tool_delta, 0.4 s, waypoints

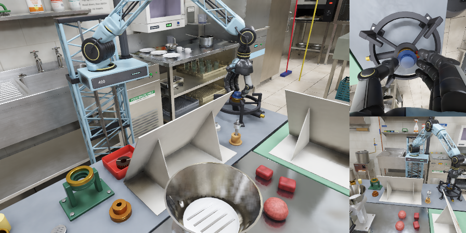R 307 460 1096, -4 100 6, -50 -7 86, 46, tips 0 -36 176, 30 33 178, 0 33 178, -30 34 178. Camera 587, -2 48 88, 100 5 0

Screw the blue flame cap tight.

R499493503500501488474t500511498i500492500m500493500r500494500
